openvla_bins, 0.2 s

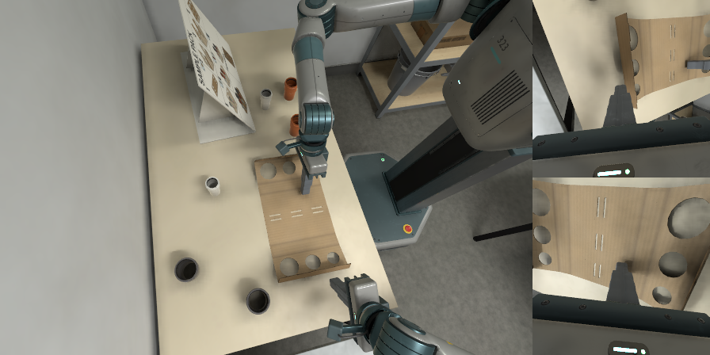R 120 38 816, 1 68 74, -20 -72 67, 0. L 175 266 663, -14 1 99, -15 -99 -1, 0. Camera 779, 6 -39 -92

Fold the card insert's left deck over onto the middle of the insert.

128 129 129 128 128 128 0 128 130 132 130 129 128 0
